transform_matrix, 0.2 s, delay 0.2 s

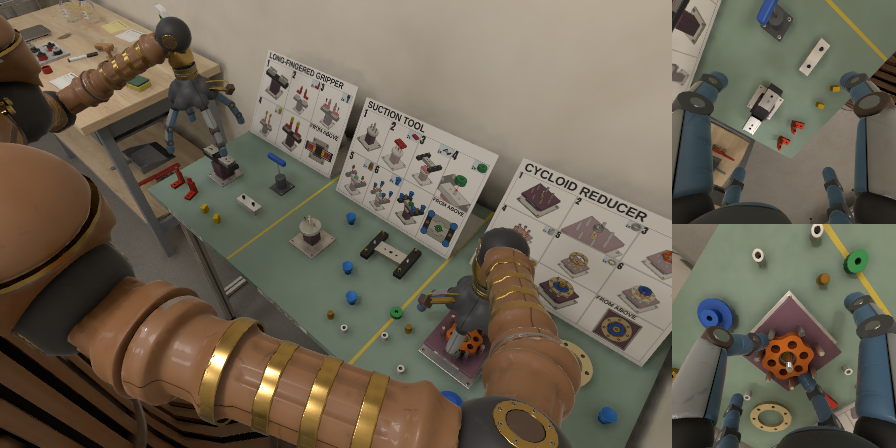R 624 -415 69, -5 0 -100, 98 17 -5, 68, tips 0 -42 178, 115 0 177, 0 46 178, -115 0 177. L 449 446 214, 0 0 -100, 0 -100 0, 195, tips 0 110 179, 110 0 179, 0 -110 179, -110 0 179. Base. Camera 184 -621 900, 37 57 -73, 81 -59 -6
right matrix: -0.172 0.984 -0.049 0.624 0.985 0.172 0.002 -0.415 0.010 -0.048 -0.999 0.069; gripper: 0.068; thumb: 0.000 -0.042 0.178; index: 0.115 0.000 0.177; middle: 0.000 0.046 0.178; ring: -0.115 0.000 0.177
left matrix: 1.000 0.001 -0.001 0.449 0.001 -1.000 0.002 0.446 -0.001 -0.002 -1.000 0.214; gripper: 0.195; thumb: 0.000 0.110 0.179; index: 0.110 0.000 0.179; middle: 0.000 -0.110 0.179; ring: -0.110 0.000 0.179
base: 0.000 0.000 0.000

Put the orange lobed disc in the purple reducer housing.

right matrix: -0.172 0.985 0.003 0.623 0.985 0.172 0.007 -0.415 0.007 0.004 -1.000 0.063; gripper: 0.054; thumb: 0.000 -0.019 0.168; middle: 0.000 0.010 0.161; ring: -0.116 0.000 0.176
left matrix: 1.000 0.000 -0.001 0.449 0.000 -1.000 0.001 0.446 -0.001 -0.001 -1.000 0.214
